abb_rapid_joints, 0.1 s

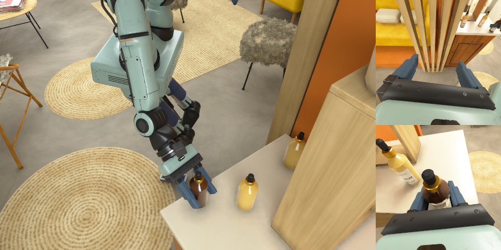R joints 66 18 2 111 130 31 26, 250 -659 45, 66 -49 -58, -59 -80 0, 47. L joints -14 -18 -8 138 59 25 71, 297 78 234, 54 -66 -52, -80 -59 -9, 94. Torso joints 281. Camera 297 -1008 668, -15 67 -72, 98 19 -3
T_ROB_R: MoveAbsJ [66.5,18.5,1.7,110.7,129.8,31.2,26.2], vmax, fine, tool0;
T_ROB_R: g_MoveTo 47.2;
T_ROB_L: MoveAbsJ [-14.2,-17.6,-7.7,138.2,58.9,25.3,70.6], vmax, fine, tool0;
T_ROB_L: g_MoveTo 94.0;
Set_torso [280.5];

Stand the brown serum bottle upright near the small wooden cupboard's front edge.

T_ROB_R: MoveAbsJ [66.4,18.6,1.6,110.7,129.9,31.3,26.0], vmax, fine, tool0;
T_ROB_R: g_MoveTo 87.2;
